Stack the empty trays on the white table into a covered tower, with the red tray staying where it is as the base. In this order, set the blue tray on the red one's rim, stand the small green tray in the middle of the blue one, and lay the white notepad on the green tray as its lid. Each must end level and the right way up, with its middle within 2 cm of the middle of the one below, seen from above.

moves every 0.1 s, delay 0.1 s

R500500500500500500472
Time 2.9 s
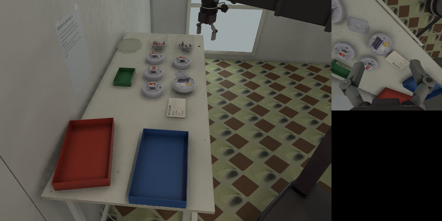C541 R547608493500600499564499423070e565559477

R498500495501498500500
R496500487502495501500
R492500475504490502500
R488499465505486503500
R485499457507482503500
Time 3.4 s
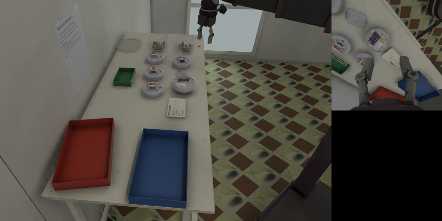C541 R544608485498600503572504430042e565559471

R484499453508480503500
R484498451508479503500
R483498452507479504500
R483497452507479504500
R483497451508479504500
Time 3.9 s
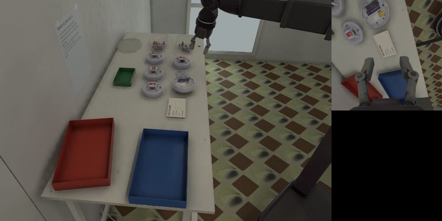C541 R535607460488598515591516463042e563559444

R483496450508479504500
R483496451508478503500
R484496452508478503500
R485495452508479504500
R485494451509479504500
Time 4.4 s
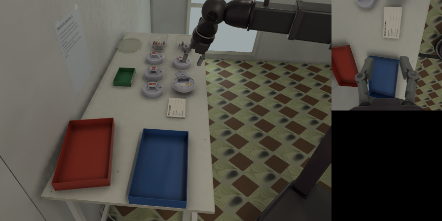C541 R526605434475594523597524505042e562559417

R484494450509479504500
R484494450508479504500
R484494450508479504500
R484493450509479504500
R484493451509479504500
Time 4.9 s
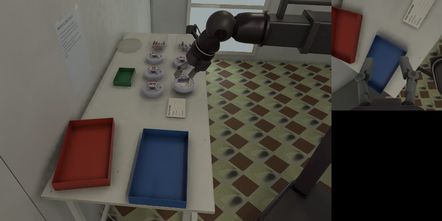C541 R518602407459588525585527545042e562559393

R484492452509479505500
R484492451509480505500
R484492450509480505500
R483491450510480505500
R483491451510481505500
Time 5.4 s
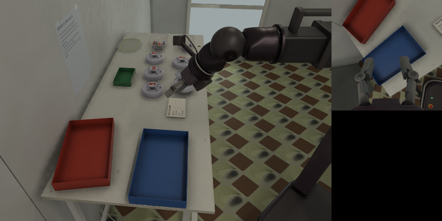C541 R509597381443579522559521578042e562559372

R484491450509481506500
R484491450509481506500
R483490450510482506500
R482490452510483506500
R484491454509484506500
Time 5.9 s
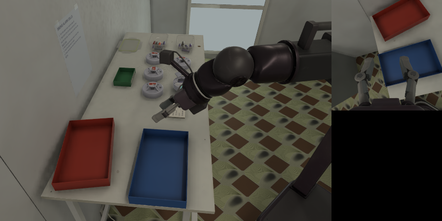C541 R500592354429569514528509596042e560559353

R488492463507487505500
R492494474505490504500
R495496486503494502500
hold
R499500499
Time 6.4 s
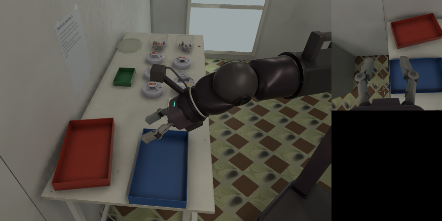C541 R494589339423563508509500600042e557559341

R500500500500500500500
hold
R500501500
R500504500e500504500
R500509500e500509500
R500514500e500514500
R500518500e500518500
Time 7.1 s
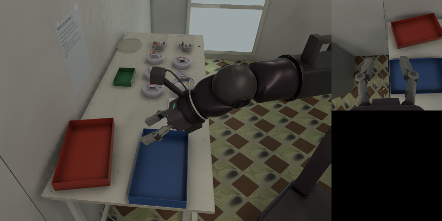C541 R494591339423563508509500600042e557561341

R500522500e499520500
R500526500e499522500
R500529500e497523500
R500528500e498522500
R500527500e499522500
